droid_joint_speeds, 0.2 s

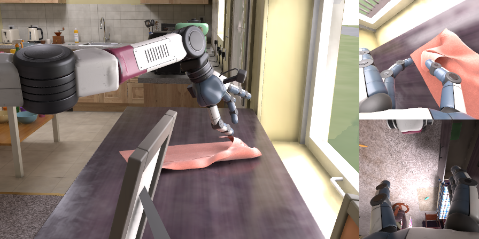R joints 143 -6 53 80 -27 -73 -33, 454 73 1229, 0 0 -100, 0 100 0, 126, tips 0 -75 145, 23 74 147, 0 74 147, -23 74 147. L joints 110 97 -123 45 116 -69 12, -290 917 1112, -22 49 -84, 85 -33 -42, 26, tips 0 23 145, 23 -99 133, 0 -21 146, -23 -98 133. Torso joints 290. Camera 606 828 1382, -96 -4 -28, -4 100 1

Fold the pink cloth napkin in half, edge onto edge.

[0.00, 0.00, 0.00, 0.00, 0.00, 0.00, 0.00, 0.00, 0.000, 0.000, 0.000, 0.000, 0.000, 0.000, 0.000, 0.000, 0.000, 0.000, 0.000, 0.000, -0.06, -0.15, 0.01, 0.31, 0.01, -0.18, -0.15, 0.72, 0.000, 0.000, 0.000, 0.000, -0.007, -0.006, 0.000, 0.007, -0.002, 0.000, 0.000, 0.000, 0.000]
